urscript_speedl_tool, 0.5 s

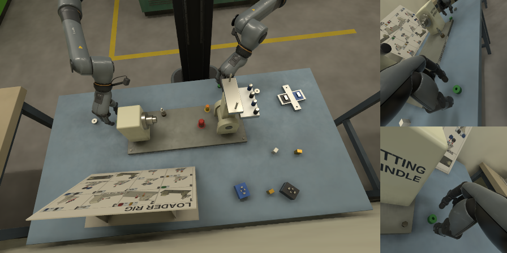R -371 704 354, -1 100 -4, -37 -4 -93, 21, tips 17 21 124, 26 71 125, 6 44 75, -13 40 66. L 118 694 527, -4 100 -2, 74 4 67, 20, tips 17 -21 123, 26 -71 125, 6 -44 75, -13 -40 66. Base. Camera 752, -5 92 40, 100 5 0

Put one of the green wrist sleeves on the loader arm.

speedl(in_tool([0.005, 0.001, 0.016, 0.00, 0.00, 0.00]), a=5) # right
rq_move(201) # right
set_thumb([0.000, 0.000, 0.000]) # right
set_index([0.000, 0.000, 0.000]) # right
set_middle([0.000, 0.000, 0.000]) # right
set_ring([0.000, 0.000, 0.000]) # right
speedl(in_tool([0.020, -0.012, 0.030, 0.00, 0.00, -0.01]), a=5) # left
rq_move(203) # left
set_thumb([0.000, 0.000, 0.000]) # left
set_index([0.000, 0.000, 0.000]) # left
set_middle([0.000, 0.000, 0.000]) # left
set_ring([0.000, 0.000, 0.000]) # left
set_base([0.000, 0.000, 0.000])
